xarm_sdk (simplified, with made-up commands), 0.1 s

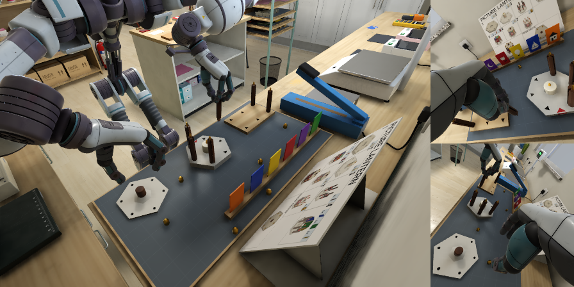R 742 -326 213, 0 0 -100, 17 99 0, 62, tips 21 17 153, 30 99 155, 5 99 155. L 604 79 168, 1 1 -100, -96 -27 -1, 1, tips 22 -46 152, 30 -59 152, 6 -76 155. Base. Camera 1161 -437 610, -57 49 -66, 70 71 -7
right.set_servo_cartesian([742.1, -325.7, 212.7, -179.9, -0.1, 170.2])
right.set_gripper_position(441)
right.move_thumb(21.1, 16.8, 153.2)
right.move_index(29.9, 99.0, 154.6)
right.move_middle(5.5, 98.8, 154.5)
left.set_servo_cartesian([603.6, 79.2, 168.1, -179.6, 0.3, -74.4])
left.set_gripper_position(6)
left.move_thumb(22.1, -46.1, 152.1)
left.move_index(29.9, -59.0, 152.3)
left.move_middle(6.0, -75.8, 154.8)
base.move(0.0, 0.0, 0.0)

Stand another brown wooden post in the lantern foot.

right.set_servo_cartesian([742.2, -326.0, 214.1, -180.0, 0.0, 170.2])
right.set_gripper_position(443)
right.move_thumb(21.1, 16.5, 153.2)
right.move_index(29.9, 98.4, 154.6)
left.set_servo_cartesian([605.1, 43.3, 168.3, -179.5, 0.1, -70.6])
left.set_gripper_position(0)
left.move_thumb(23.9, -69.2, 142.8)
left.move_index(28.9, -46.9, 146.3)
left.move_middle(6.0, -63.1, 149.7)
base.move(0.0, -0.1, 0.0)
